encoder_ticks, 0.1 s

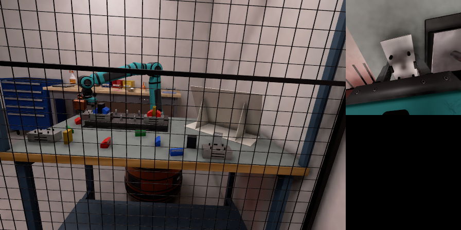R joints 60 0 106 0 74 -52, 353 -509 22, 0 0 -100, 13 99 0, 56. Base. Camera 1563 -170 346, -95 20 -25, 19 98 6
2732,2048,3254,2048,2889,1451,56,0,0,2048

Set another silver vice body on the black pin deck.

2732,2045,3241,2048,2905,1440,46,0,0,2048
